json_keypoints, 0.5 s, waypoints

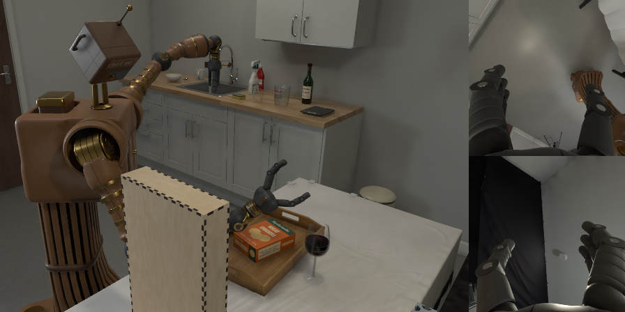R 721 -364 1083, 77 -2 64, -54 53 66, 112, tips 0 -65 145, 23 64 147, 0 64 147, -23 64 147. L 508 687 1180, 0 0 -100, 0 -100 0, 126, tips 0 76 145, 23 -74 147, 0 -74 147, -23 -74 147. Camera 410 -1530 1618, 9 93 -36, 100 -9 3
{"right": {"points": [628.5, -362.4, 1006.3, 756.0, -399.4, 1039.8, 685.4, -329.3, 1126.4], "thumb": [0.0, -65.2, 145.3], "index": [23.0, 63.9, 146.9], "middle": [0.0, 64.4, 146.6], "ring": [-23.0, 63.9, 146.5]}, "left": {"points": [508.0, 686.9, 1300.4, 508.2, 614.1, 1180.2, 508.2, 760.2, 1180.6], "thumb": [0.0, 75.7, 144.9], "index": [23.0, -74.1, 146.5], "middle": [0.0, -74.1, 146.5], "ring": [-23.0, -74.1, 146.5]}}

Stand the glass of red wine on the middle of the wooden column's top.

{"right": {"points": [659.6, -322.9, 1007.1, 787.6, -368.3, 1024.3, 707.3, -363.8, 1128.7], "thumb": [0.0, -66.0, 145.1], "index": [23.0, 63.1, 146.9], "middle": [0.0, 64.7, 146.8], "ring": [-23.0, 63.6, 146.6]}, "left": {"points": [507.0, 687.4, 1300.2, 507.1, 614.6, 1180.0, 507.2, 760.7, 1180.3]}}
